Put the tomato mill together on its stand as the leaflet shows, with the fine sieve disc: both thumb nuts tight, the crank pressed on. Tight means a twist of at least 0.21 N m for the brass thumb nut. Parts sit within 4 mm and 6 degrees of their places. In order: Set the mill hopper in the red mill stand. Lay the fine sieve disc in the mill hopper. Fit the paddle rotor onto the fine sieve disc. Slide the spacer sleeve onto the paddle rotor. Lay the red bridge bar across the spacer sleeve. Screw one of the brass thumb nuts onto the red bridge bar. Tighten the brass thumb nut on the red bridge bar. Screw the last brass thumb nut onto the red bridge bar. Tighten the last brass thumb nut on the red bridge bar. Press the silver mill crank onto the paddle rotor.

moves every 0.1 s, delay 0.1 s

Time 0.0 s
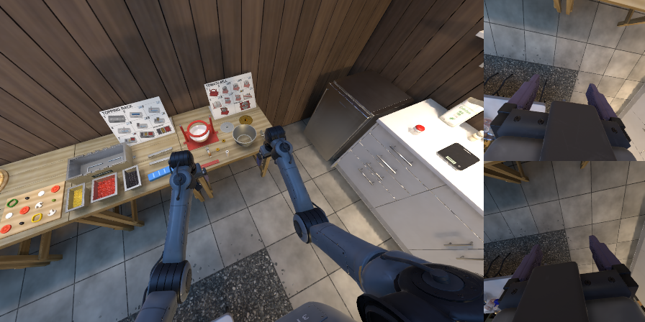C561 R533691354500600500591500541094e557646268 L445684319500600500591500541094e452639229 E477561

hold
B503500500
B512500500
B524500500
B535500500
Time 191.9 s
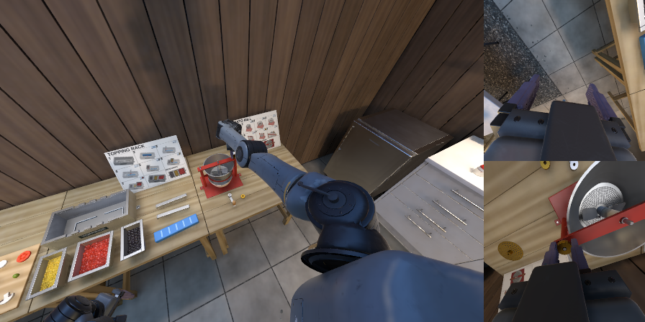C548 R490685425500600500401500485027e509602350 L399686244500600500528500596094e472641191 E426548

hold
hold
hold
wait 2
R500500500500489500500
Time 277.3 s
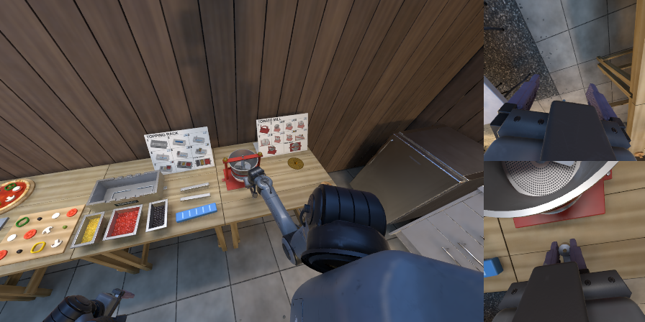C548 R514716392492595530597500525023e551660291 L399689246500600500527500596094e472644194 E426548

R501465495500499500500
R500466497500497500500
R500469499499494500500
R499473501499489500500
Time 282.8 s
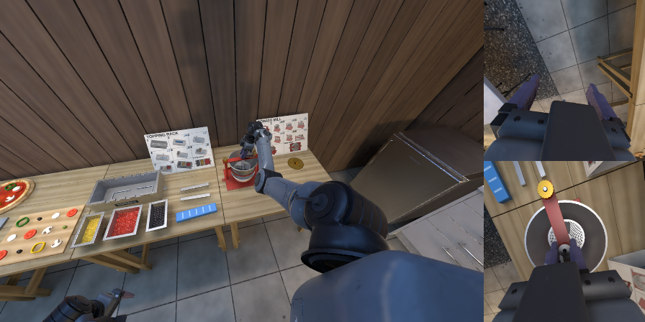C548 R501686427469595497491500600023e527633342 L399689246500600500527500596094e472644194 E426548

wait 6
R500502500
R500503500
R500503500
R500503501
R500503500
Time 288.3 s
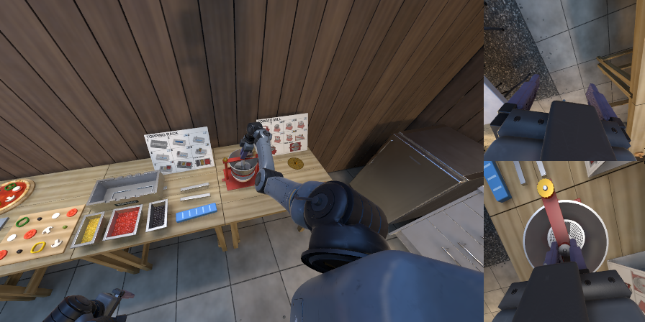C548 R501687427469595496488500599023e527633342 L399689246500600500527500596094e472644194 E426548

R500500500500492500500
R500500499500493500500
R500500500500496500500
R500500500
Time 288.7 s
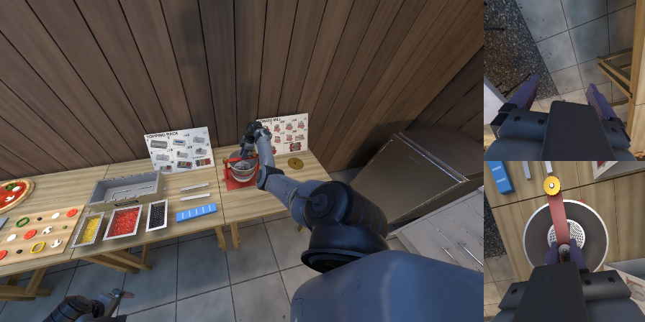C548 R501687427470595493478500598023e528631344 L399689246500600500527500596094e472644193 E426548

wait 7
R500500500500500500524
hold
hold
hold
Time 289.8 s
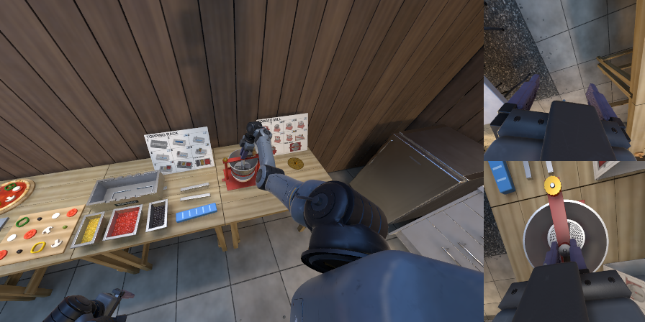C548 R501687427470595493478500598030e528631344 L399689246500600500527500596094e472644193 E426548

hold
hold
hold
hold
R502495500
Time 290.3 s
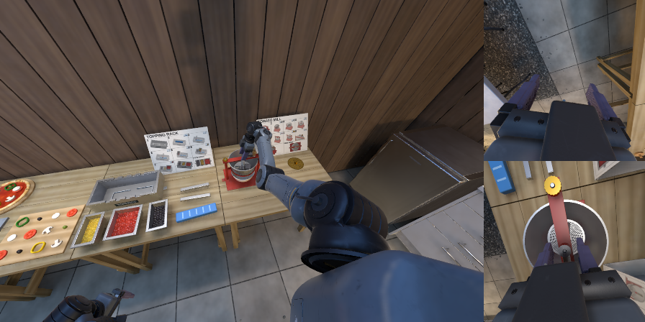C548 R501687427470595493478500598047e528631344 L399689246500600500527500596094e472644193 E426548

R504489500
R506483500
R508479500500501500540
R512474498500502500540
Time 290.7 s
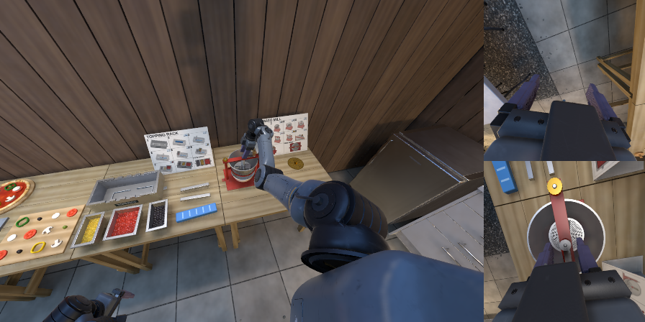C548 R503681427470595493478500598047e527631344 L399689246500600500527500596094e472644193 E426548

R516470495500503500540
R519472489500505500540
R521477485499507500540
R517486487499506500527
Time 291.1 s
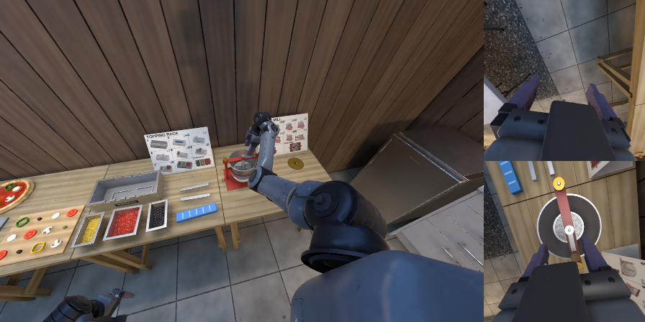C548 R511669423469595496485499599074e521631341 L399689246500600500527500596094e472644193 E426548

R511493491499504500500e498509490
R509497493499504499500e504514488
R508498493500504499500e507514488
R509497494500503500500e513515489
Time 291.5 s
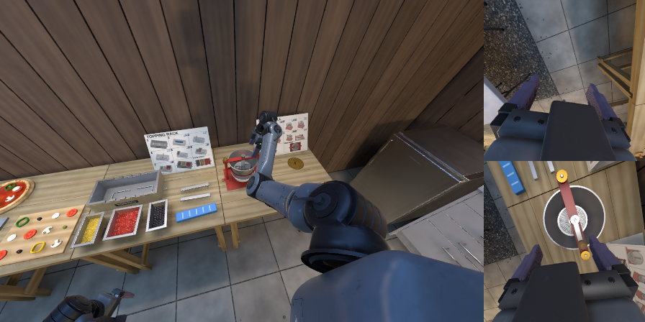C548 R516665419469595497493500600094e520636335 L399689246500600500527500596094e472644193 E426548

R508497494500503500500e522516489
R505499494501503500500e520513492
hold
hold
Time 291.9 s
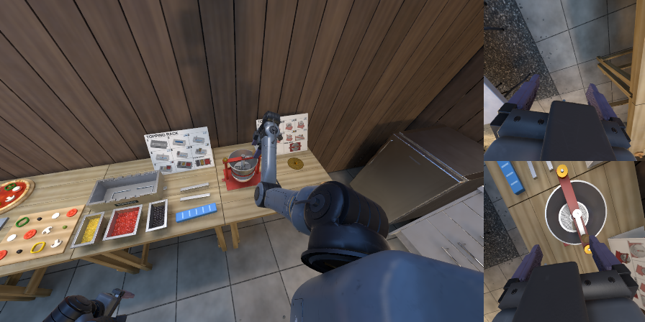C548 R519665417469595499496499600094e527641332 L399689246500600500527500596094e472644194 E426548

hold
hold
hold
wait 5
R502499499503500501500
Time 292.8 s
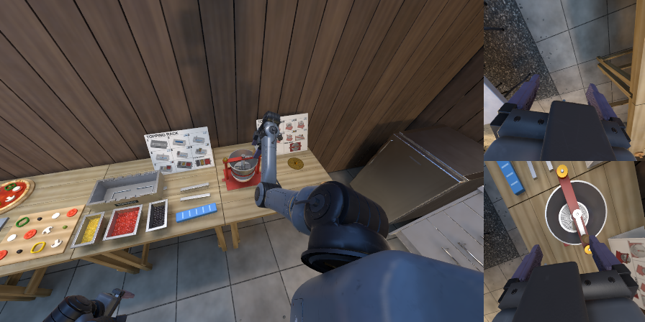C548 R519665417469595499496500600094e527642332 L399689246500600500527500596094e472644193 E426548

R504498499507500502500
R507497497510500502500
R510496495513500503500
R514495493515500504500
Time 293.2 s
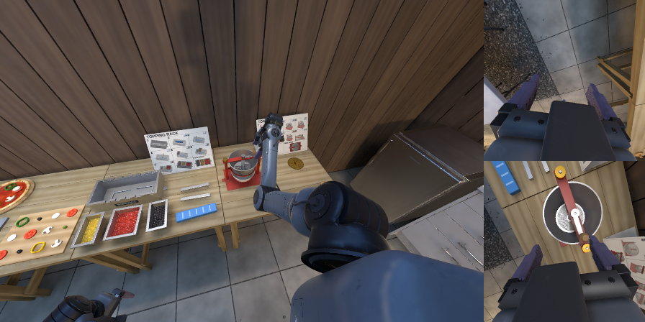C548 R520664416467594508496490599094e525644328 L399689246500600500527500596094e472644193 E426548

R516495492515500503500
R518494491514500503500
R521494489514500503500
R525494486515500503500
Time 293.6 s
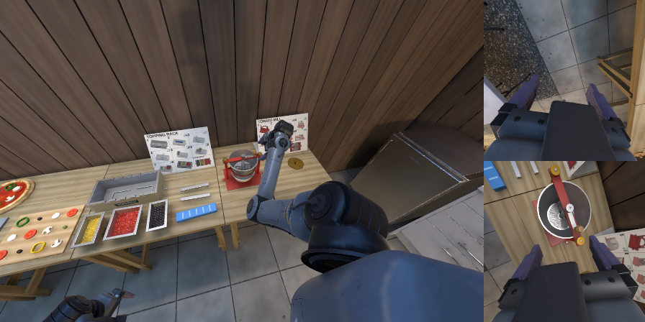C548 R529661412461586532498465594094e515646317 L399689246500600500527500596094e472644194 E426548

R528494483514500503500
R528493482513500503500e472485499
R527494482511500502500
R523496485508500502500
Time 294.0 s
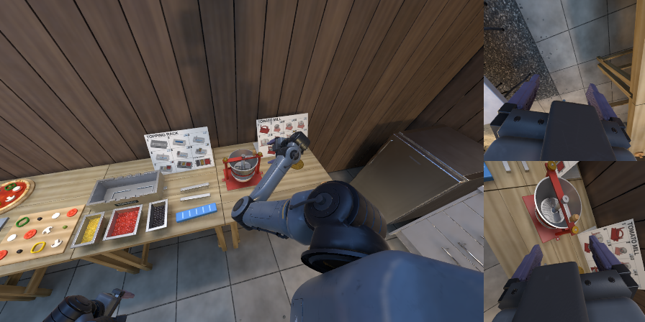C548 R540658406457577548500447585094e505642315 L399689246500600500527500596094e472644194 E426548

R516497490506500501500
R508498496
R502500499
R501500500
